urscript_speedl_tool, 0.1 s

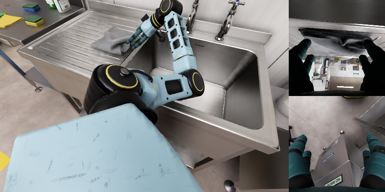R 426 268 -177, 0 100 0, -34 0 94, 112, tips 19 -66 131, 19 66 131, -19 66 131, -19 -66 131. L -41 351 626, -65 70 30, -38 5 -92, 100, tips 18 58 131, 19 -58 131, -19 -58 131, -19 58 131. Camera 1301, 0 80 60, 100 0 0

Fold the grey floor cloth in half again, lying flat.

speedl(in_tool([0.000, 0.000, 0.000, 0.00, 0.00, 0.00]), a=5) # right
rq_move(0) # right
set_thumb([0.000, 0.000, 0.000]) # right
set_index([0.000, 0.000, 0.000]) # right
set_middle([0.000, 0.000, 0.000]) # right
set_ring([0.000, 0.000, 0.000]) # right
speedl(in_tool([-0.016, -0.010, -0.011, 0.00, 0.07, 0.50]), a=5) # left
rq_move(58) # left
set_thumb([0.000, -0.040, 0.000]) # left
set_index([0.000, 0.060, 0.010]) # left
set_middle([0.000, 0.060, 0.010]) # left
set_ring([0.000, -0.070, 0.010]) # left
